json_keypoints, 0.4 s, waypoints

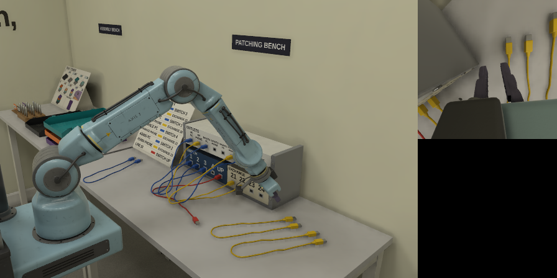R 690 -241 829, 48 -23 -85, -42 -91 1, 22. Base. Camera -251 -969 1446, 62 71 -33, 75 -66 0
{"arm": {"points": [632.0, -213.8, 930.9, 698.5, -221.8, 829.2, 681.0, -260.0, 829.5]}, "base": [0.0, 0.0, 0.000]}

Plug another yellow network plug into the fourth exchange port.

{"arm": {"points": [632.3, -251.9, 896.5, 701.1, -266.4, 797.0, 680.3, -303.0, 796.9]}}
